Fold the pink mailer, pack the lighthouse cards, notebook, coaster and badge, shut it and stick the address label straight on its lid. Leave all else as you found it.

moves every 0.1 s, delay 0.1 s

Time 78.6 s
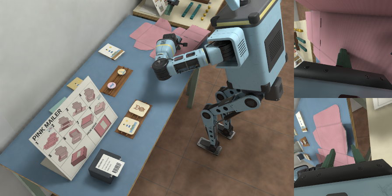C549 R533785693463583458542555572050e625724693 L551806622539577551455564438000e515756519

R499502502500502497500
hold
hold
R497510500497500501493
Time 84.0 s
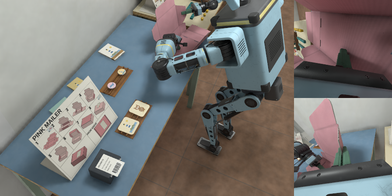C549 R556765667403517485488516598003e663708704 L551806622538577551454564438000e515755519

R515497489506497510500e517524502
R509497492504498506500e513515501
L500514498
R495497501498499497500
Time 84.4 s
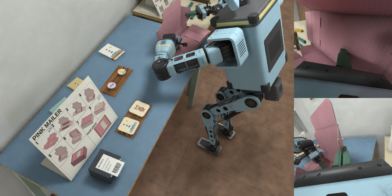C549 R562765663401505486486505599003e670718705 L551806622539577551454564439000e515756519

R488499507494499492500
R482500511491500489500
R479502513490501487500
R478503513490501485500
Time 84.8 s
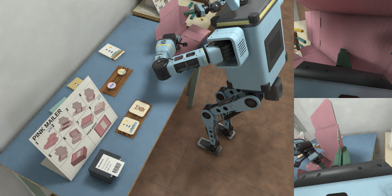C549 R558764665402513485486513598003e669715705 L551806622539577551454564438000e515756519

R478505513490501485500
R479507514489501485500
R479508514489501484500
R480510514490501484500
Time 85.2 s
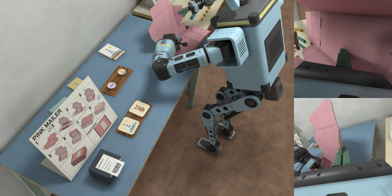C549 R550767671407532483493530595003e662709704 L551806622538577552455564438000e515756519

R482512513490501485500
R483514513490501485500
R483515513491502484500
R484517512491502484500
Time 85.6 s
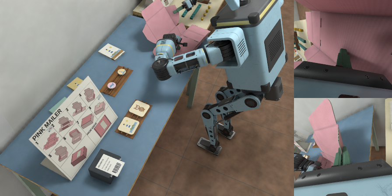C549 R541771677416549478502545589003e653705702 L551806622538577552455564438000e515756519

R486517511491501485500
R489517509491501487500
R491515508493501488500
R495510505496501492500
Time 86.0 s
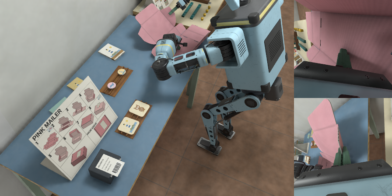C549 R535777681427562472514554583003e643706699 L551806622538577552455564438000e515756519

hold
hold
R502502501
hold
hold
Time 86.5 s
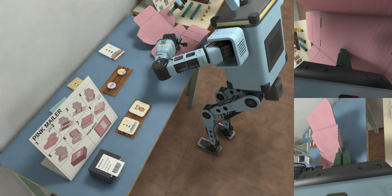C549 R534779682430565470518556581003e639706698 L551806622538577552455564438000e515756519

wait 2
L501507498
L501500498
L501493498
L499487497498500501500
L492487487497500502500
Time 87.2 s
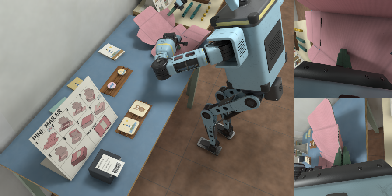C549 R534780683431566470519556580003e639706698 L551805622538578550454563437000e515755519

R500501500 L484492475495500503500
L481495468495500504500
L481497467494500504500
L482497467494500504500
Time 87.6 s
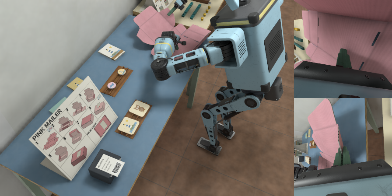C549 R534780683431566470519556581003e639706698 L546800613534582546452557434000e513750512

L481496468494500504500
L481498469494500504500
L482500469494500504500e502486479
L483501470494500504500
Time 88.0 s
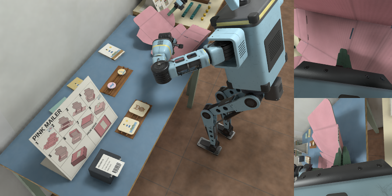C549 R534780683431566470518556581003e639706698 L537799599529588538449548429000e513745501

L482501470494500504500
L483502469494501504500
L483503469495500503500
L484509470495500503500
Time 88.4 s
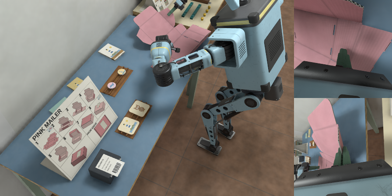C549 R534780683431566470519556581003e639706698 L529799586523592531446539425000e515740492

L485514471495500503500
L490510482
L496503494499500501500
hold
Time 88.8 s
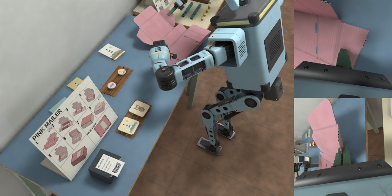C549 R534780683431566470519556581003e639706698 L523803575520595525445532423000e518738485

hold
L500501500
L500503500
L500506500
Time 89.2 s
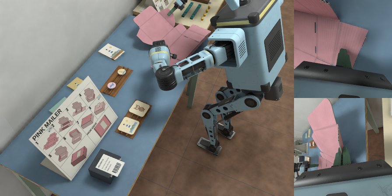C549 R534780683431566470519556581003e639706698 L523803575520595525444532423000e518738485

L500507500
L501507500
L501507500
L500507500
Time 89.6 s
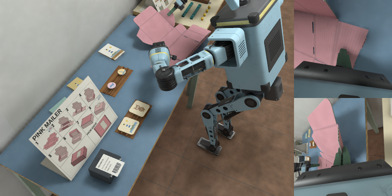C549 R534780683431566470519556581003e639706698 L523806575520595525444532423000e518739485

L500509500
L500510500
L500510500
L500511500
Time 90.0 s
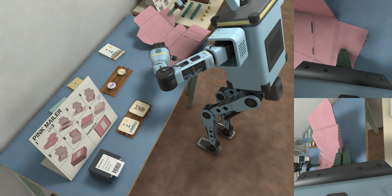C549 R534780683431566470518556581003e639706698 L523807575519595526444532424000e518740485

L500512500
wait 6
R499499501500500500500
hold
hold
R499500501
R499502501500500499524
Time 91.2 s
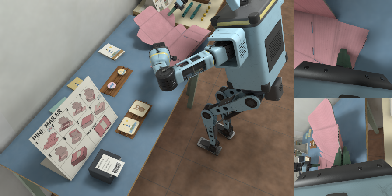C549 R534780683430565470518556581003e639706698 L523807575519595526444532424000e518740485

hold
hold
R498501500
R498501500500500500504
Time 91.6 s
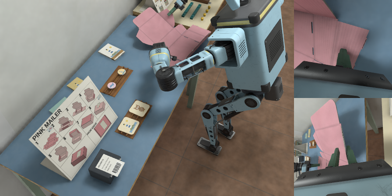C549 R534780683431566470518556581027e639706698 L523807575519595526444532424000e518740485

R502497502
R508491505499500499500
R514486508
R517485509500500500495
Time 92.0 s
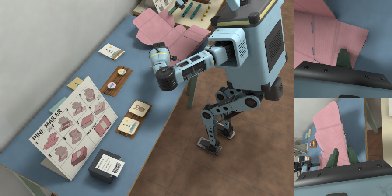C549 R536778684431566470519556581031e641705699 L523807575519595526444532424000e518740485

R512490509501496503500
R503500508502490506496
R498508509502487507500
R496508509502487508495
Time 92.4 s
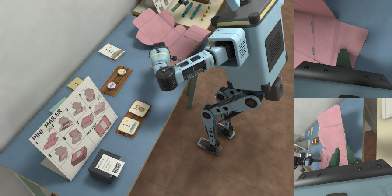C549 R541774687430563467511556582022e649706701 L523807575519595526444532424000e518740485

R496507509503487509500
R497507509503487509496
R497508510502487508500
R497508510502487508497
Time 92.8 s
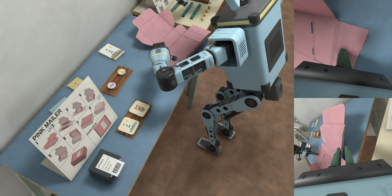C549 R540777691431556455487552585013e650720703 L523807575519595526444532424000e518740485

R498508509503487509500
R498507508503487509500
R497508508503487508500
R497508509503487508490
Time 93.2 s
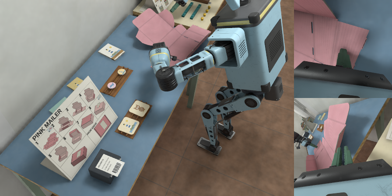C549 R540780695434550444465545582010e646729702 L523807575519595526444532424000e518740485

R497509509502486508500
R497509508502487508500
R498506505502491506500
hold
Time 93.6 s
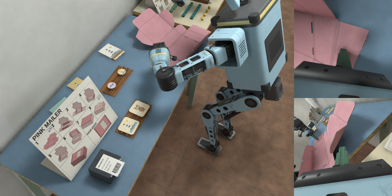C549 R539783698440544433444536574000e636737697 L523807575519595526444532424000e518740485

hold
hold
R498501501 L500512500
hold
R497505498500499501500
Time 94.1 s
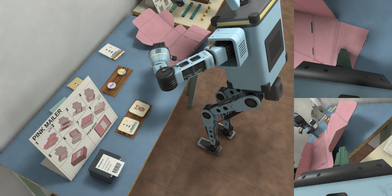C549 R539783699441544432441534573000e634738697 L523807575519595526444532424000e518740485

R493517491502497505500
R489527485503496508500
R487528482503496509500
R485522480503495509500
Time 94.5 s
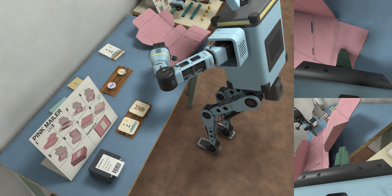C549 R537791694441541430435527571000e631742694 L523807575519595526444532424000e518740485

R484515477503496507500
R482510475502497506500
R479507474501497505500
R480502475500497504500
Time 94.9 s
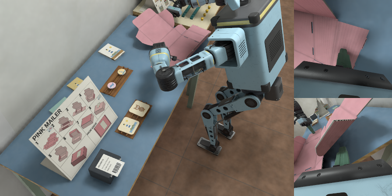C549 R530796684441537428428517568000e626748689 L523807575519595526444532424000e518740485

R491491481499496503500e497495500
R504481488498496503500
R511477492497496503500
R513477490497496503500
